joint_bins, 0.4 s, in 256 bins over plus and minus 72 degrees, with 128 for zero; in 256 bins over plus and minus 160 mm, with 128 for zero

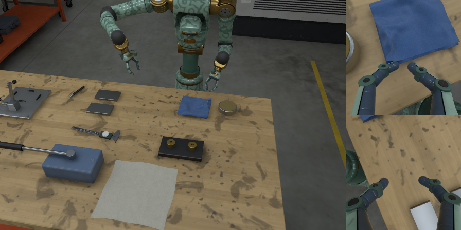R joints 52 72 -55 110 95 -68 52, 370 -221 1048, 16 44 -88, 94 -34 0, 34, tips 0 -22 96, 0 22 97. L joints -21 5 1 133 22 -69 67, 303 131 934, 63 -29 -72, -42 -91 0, 9, tips 0 10 96, 0 -10 97. Torso joints 493. Camera 1512 157 1829, -73 -13 -67, -17 99 0

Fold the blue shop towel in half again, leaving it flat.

128 128 128 128 128 128 128 104 128 128 128 128 128 128 134 138 141 138 144 111 131 119 128 136 128 128 120 128 128
